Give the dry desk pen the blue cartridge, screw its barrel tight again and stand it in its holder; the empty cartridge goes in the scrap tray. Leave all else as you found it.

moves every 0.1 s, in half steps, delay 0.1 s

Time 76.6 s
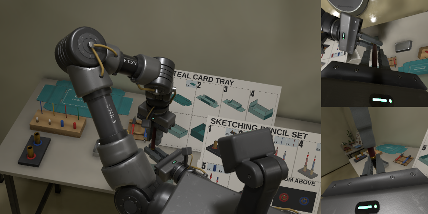C540 R509755501429500570570501571010e620771438 L513744497500600499419500558019e462646471

L500498500500500500497
hold
L500500500500500500497
hold
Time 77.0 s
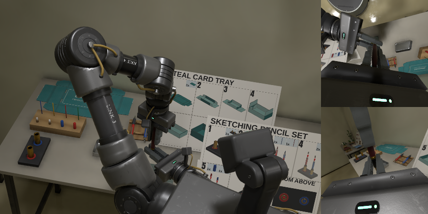C540 R509756501429500570570501571010e620771438 L513744497500600499419500558013e462646471

L500500500500500500497
hold
L500500500500500500497
L502500498500500500497
L502500498500500500497
L502500498500500498497
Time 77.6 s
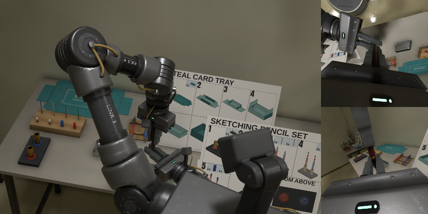C540 R509756501429500570570501571010e620771438 L513744497499600500419500558013e463646471

L500500500500500498497
L500500500500500500497
hold
L502500500500500500497
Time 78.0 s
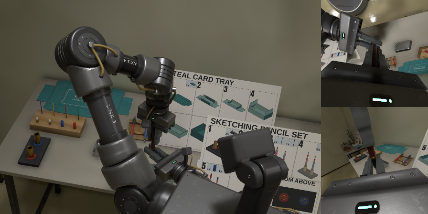C540 R509756501429500570570501571010e620771438 L513744497499600500418500558013e463646471

L500500500500500500497
L500500500500500500497
L500500500500500500497
L500500500500500498497
L500500498500500498497
L500500498500500500497
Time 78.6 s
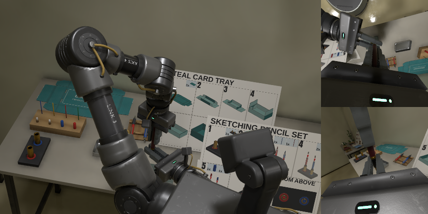C540 R509756501429500570570501571010e620771438 L513744497500600500419500558013e462646471

L500500500500500500497
L502500500500500500497
L502500500500500500497
L500500500500500500497
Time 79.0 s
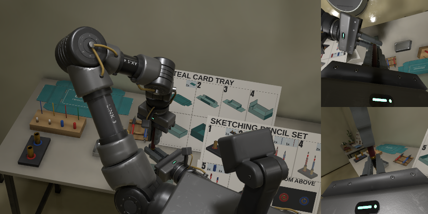C540 R509755501429500570570501571010e620771438 L513744497499600500419499558013e463646471

L500500498500482500497
L500500498500450500497
L500500498500424500497
L500500500500414500497
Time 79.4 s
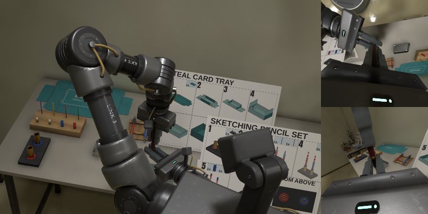C540 R509756501428500570570501572010e620771438 L513744497499600500406499533013e463646471

L500500500500412500497
L500500500500412500500
L500500498500412500500
L502500498500412500500
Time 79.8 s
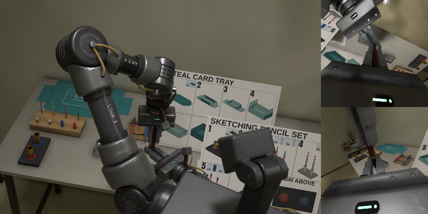C540 R509756501428501570570501571010e620771438 L513744497499600500403499474013e463645471

L502500498500414500500
L502500498500412500500
L500500500500412498500
L500500500500412498497
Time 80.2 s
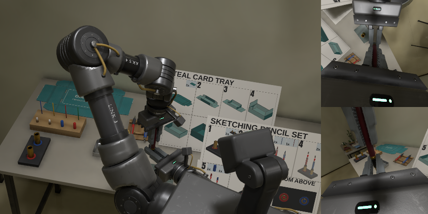C540 R509756501428500570570501572010e620771438 L513744497499600500434500425013e464645470

L500500500500412500500
L500500500500412500500
L502500498500412500497
L502500498500412500497
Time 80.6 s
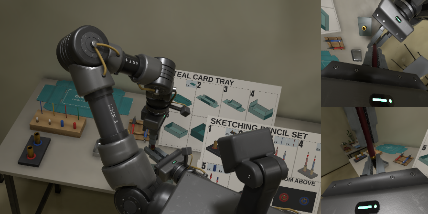C540 R509756501429500570570501571010e620771438 L513744497499600500481500402013e464644470

L500498498500412500500
L500500500500412498497
L500500500500412498497
L500500500500412500500
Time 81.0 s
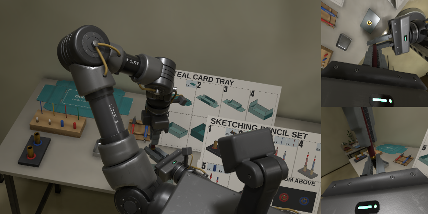C540 R509756501429500570570501571010e620771438 L513744497500600500547500412013e464644470

L500500500500412500500
L502500500500430500500
L502500498500462500497
L500500498500488500497
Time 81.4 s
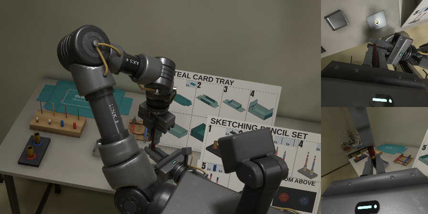C540 R509755501429500570570501571010e620771438 L513744497499600500581501441013e465644470

hold
hold
L500500500500500500500
hold
L500498500500500500497e495506505
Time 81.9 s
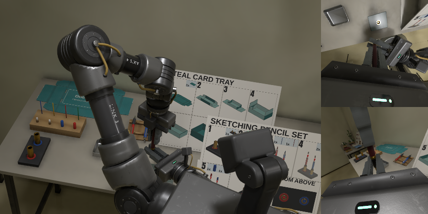C540 R509756501429500570570501571010e620771438 L513744497499600500582501442013e465643469

L502498500500500500497
L500498500e491510506
L500498500500500500497
Le491510504
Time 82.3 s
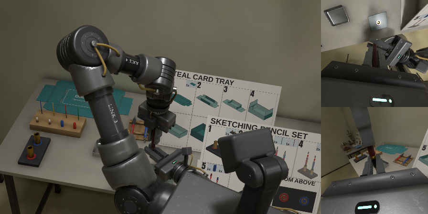C540 R509755501429500570570501571010e620771438 L513744497499600500582501442013e463645470

L502496498500500500497
R500500500 L500500500e502498498
hold
L500500498500500500497
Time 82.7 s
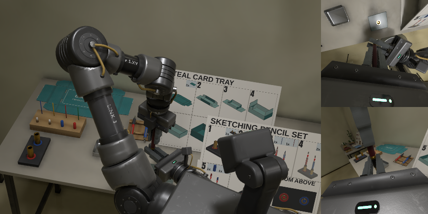C540 R509755501429500570570501571010e620771438 L513744497499600500582501442013e464645470

hold
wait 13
L502500500500500500515
L502500500500500500509
hold
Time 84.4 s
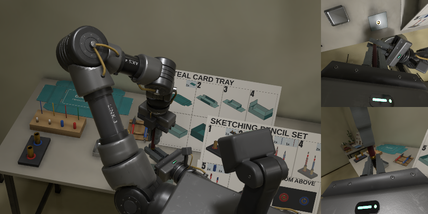C540 R509755501429500570570501571010e620771438 L513744497499600501582501442014e464645470

L500500498
hold
hold
hold
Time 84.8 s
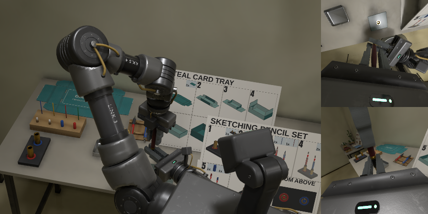C540 R509755501429500570570501571010e620771438 L513744497499600501582501442022e464645470

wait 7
L500500500500500500497
hold
hold
L500500500500500500497
hold
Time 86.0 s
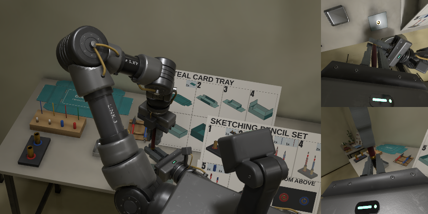C540 R509755501429500570570501571010e620771438 L513744497499600501582501442016e464645470

L500500500500500500497
hold
L500500500500500500497
hold
L500498498500500500497
L502498498500500500497
L502500498500500500497
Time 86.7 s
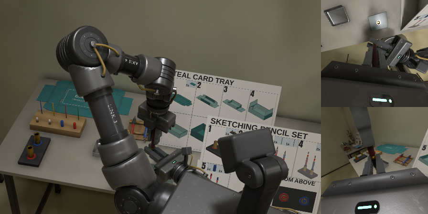C540 R509755501429500570570501571010e620771438 L513744497499600501582501442013e464645470

L502500500500500500497
L500500500498500500497
L500500500498500500497
L500500500500500500497
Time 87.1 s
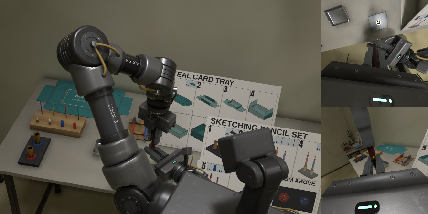C540 R509755501429500570570501571010e620771438 L513744497499600500582501442013e464645471

L500498498500500500497
L500498498500500500497
L500500498500500500497
L500500500500500500497
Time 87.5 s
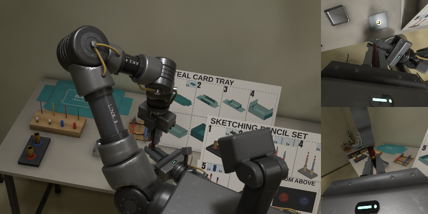C540 R509755501429500570570501571010e620771438 L513744497499600501582501442013e464645470

L502500500500500500497
L502500500500500500497
L500500500500500500497
L500500498500500498497
hold
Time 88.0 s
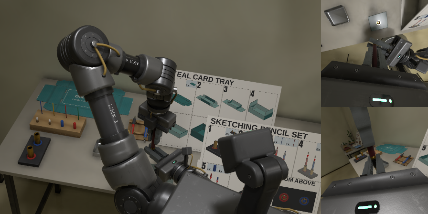C540 R509755501429500570570501571010e620771438 L513744497499600501582501442013e464645471

L500498500500500500497
hold
L502500500500500500514
L500500498500500500509
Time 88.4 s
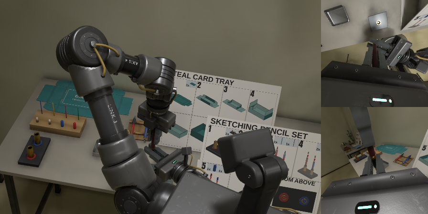C540 R509755501429500570570501571010e620771438 L513744497499600501582501442013e464645470

hold
hold
hold
hold
hold
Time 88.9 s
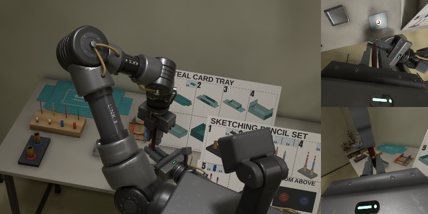C540 R509755501429500570570501571010e620771438 L513744497499600501582501442022e464645470

L500500500
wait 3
L500500500500508500500
L500500500500530500500
L500500500500554500500
L500500500500566500500
L500498500500568500500
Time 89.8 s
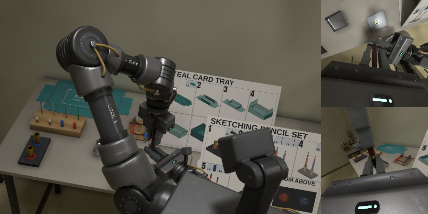C540 R509755501429500570570501571010e620771438 L513744497499600501561501421022e463645470

L500498500500568500500
L500500498500568500500
L502500498500568500500
L502500498500568500500
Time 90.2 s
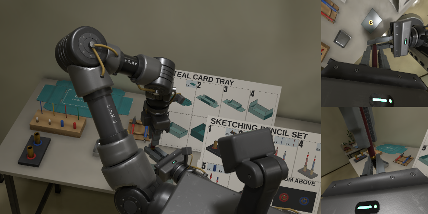C540 R509755501429500570570501571010e620771438 L513744497500600501519501402022e463645470

L500500500498568502500
L500500500498568502500
L500500500500568500500
L500500500500568500500
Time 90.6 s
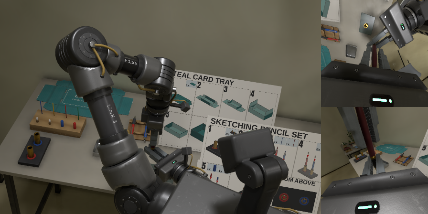C540 R509755501429500570570501571010e620771438 L513744497499600500479500402022e463645471

L498498500500570500500
L500498500500570500500
L500500500500568500500
L500500500500568500500
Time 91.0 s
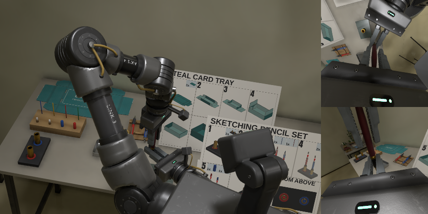C540 R509755501429500570570501571010e620771438 L513744497500600500437500423022e463646471

L500500500500568500500
L500500500500568500500
L500500498500566500500
L500500498500568500500
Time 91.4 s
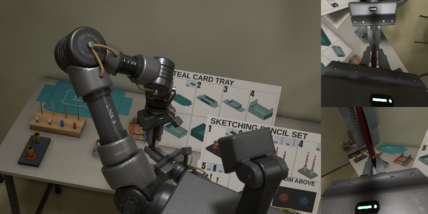C540 R509755501429500570570501571010e620771438 L513744497500600500409500459022e462646471

L500498500500568500500
L500498500500568502500
L502500500500568502500
L502500498498568500500
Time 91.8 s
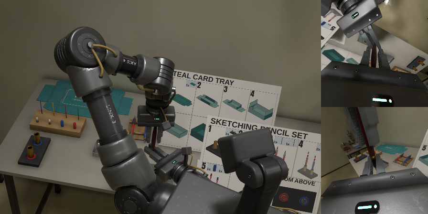C540 R509755501429500570570501571010e620771438 L513744497499600500400499510022e463646471

L500500500498568500500
L498500500500568500500
L500500500500562500500
L502500498500538500500
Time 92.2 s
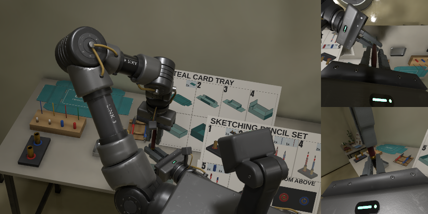C540 R509755501429500570570501571010e620771438 L513744497499600500412499548022e463646471

hold
hold
hold
hold
L500498500
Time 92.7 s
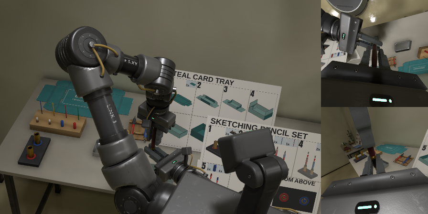C540 R509755501429500570570501571010e620771438 L513744497499600500418500558022e463646471

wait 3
L500500500500500500497
L500500500500500500497
hold
L500500498500500500497
L500500498500500500497
L500500500500500500497
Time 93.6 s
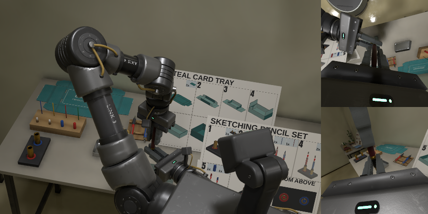C540 R509755501429500570570501571010e620771438 L513744497499600500418500558016e463646471

L500500500500500500497
L500500500500500500497
L500500500500500500497
hold
L500498500500500500497
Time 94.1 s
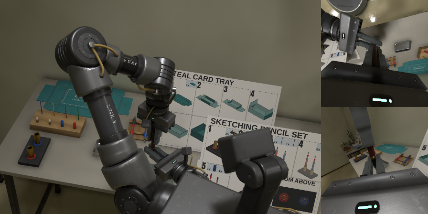C540 R509755501429500570570501571010e620771438 L513744497499600500418499558013e463646471

L500498500500500500497
L502500498500500500497
L502500498500500500497
L502500498500500500497
L500500500500500500497
L500500500500500500497
L500500500500500500497
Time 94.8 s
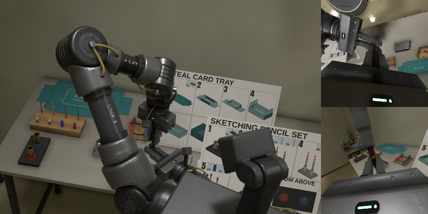C540 R509755501429500570570501571010e620771438 L513744497499600500418499558013e463646471

L500500500500500500497
L500500500500500500497
L500500500500500500497
L500500500500500500497
L500500500500500500497
L500498498500500500497
L500498498500500500497
L500500500500500500497
L502500500500500500497
hold
L500500500500500500497
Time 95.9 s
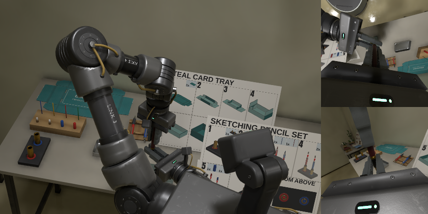C540 R509755501429500570570501571010e620771438 L513744497499600500418499558013e463645471

L500500498500500500497
L500500500500490498500
L500500500500478500497
L500500500500470500497
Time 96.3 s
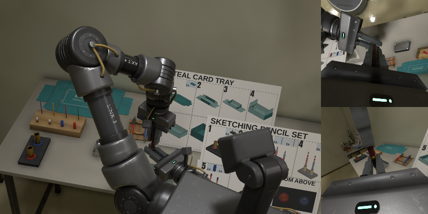C540 R509755501429500570570501571010e620771438 L513744497499600500413499550013e463646471

L500498500500466500500
L500498498500466500500
L500500498500466500500
L500500500500466500500
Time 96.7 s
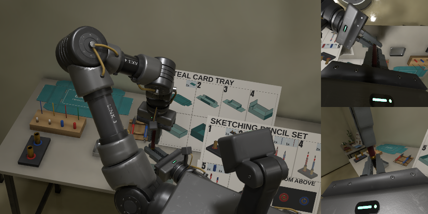C540 R509755501428500570570501572010e620771438 L513744497499600500405499531013e463645471

L500500500500466498497
L500500500500466500500
L500500500500466500500
L500500500500466500500
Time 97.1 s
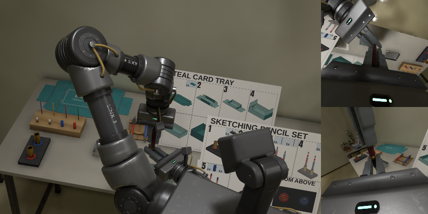C540 R509755501429501570570501571010e620771438 L513744497499600500400499506013e463645471

L502500500500466500500
L500498500500466500500
L500498498500466500497
L500500498500466498497
